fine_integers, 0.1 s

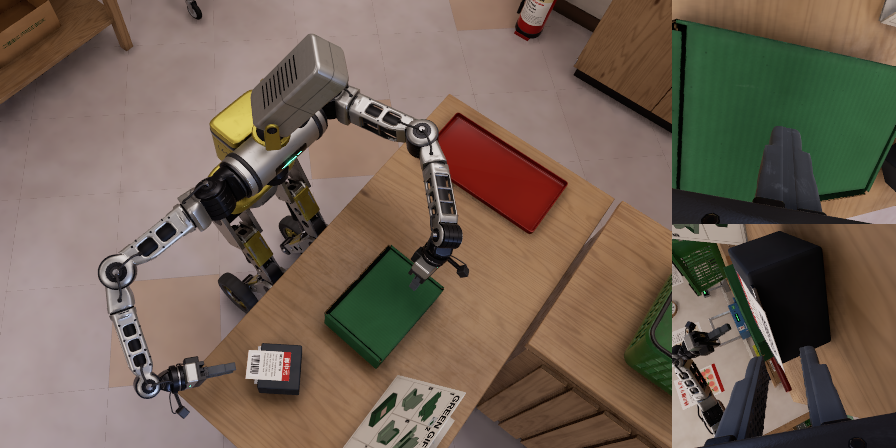R 342 -483 881, 51 81 -29, -24 -19 -95, 26. L 564 7 947, 0 -37 -93, -1 -93 37, 0. Base. Camera 724 -606 2448, -26 36 -90, 75 66 5
34158,-48260,88148,-17800,6119,-3147,2602,56395,745,94715,27594,-126,-16,0,0,0,0

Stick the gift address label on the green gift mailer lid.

35938,-45576,87849,-17809,6116,-3148,2602,56396,761,94702,27594,-128,-17,14,4,0,0
